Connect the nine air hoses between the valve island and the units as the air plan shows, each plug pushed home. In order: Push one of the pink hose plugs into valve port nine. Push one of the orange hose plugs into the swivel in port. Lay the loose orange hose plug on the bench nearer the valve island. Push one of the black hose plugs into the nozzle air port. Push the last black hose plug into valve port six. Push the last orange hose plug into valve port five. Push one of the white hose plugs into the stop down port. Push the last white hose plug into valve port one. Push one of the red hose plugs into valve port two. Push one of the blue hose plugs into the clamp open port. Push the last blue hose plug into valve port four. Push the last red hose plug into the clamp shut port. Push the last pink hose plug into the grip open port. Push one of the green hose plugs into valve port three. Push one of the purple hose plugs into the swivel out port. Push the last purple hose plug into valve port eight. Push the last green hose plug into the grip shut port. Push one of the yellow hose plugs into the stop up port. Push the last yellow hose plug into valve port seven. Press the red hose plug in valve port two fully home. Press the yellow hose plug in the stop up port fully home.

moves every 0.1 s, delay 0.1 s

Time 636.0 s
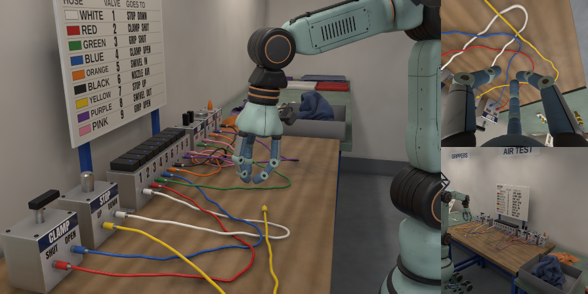C518 R516578434484599499499499400021t500466646i510506646m491505646e610500451

R505513523502537507500
R505513523502537507500
R505513523503536507500
R505513521504534506500
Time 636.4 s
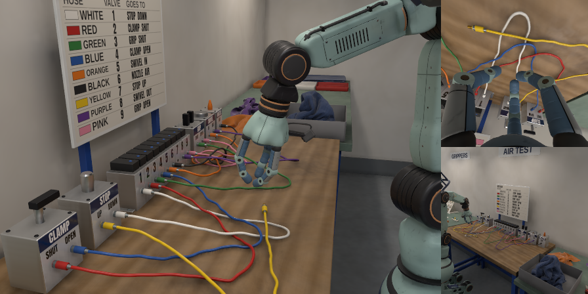C518 R518583444476596513447498415021t500466646i510506646m491505646e615500452

R504514521504534505500
R504516522505534505500
R504517523506535504500
R505519524506537503500
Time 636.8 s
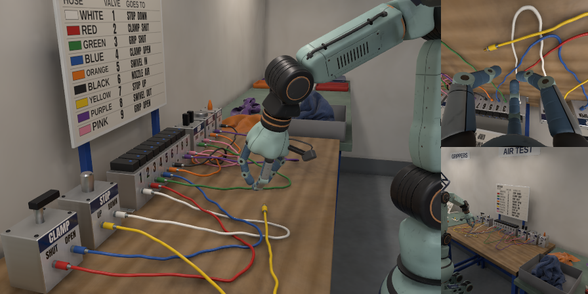C518 R520590455481593531412498452021t500466646i510506646m491505646e611500451

R505521526507537503500
R505524526507533502500
R505525523506527501500
R504521516503517501500
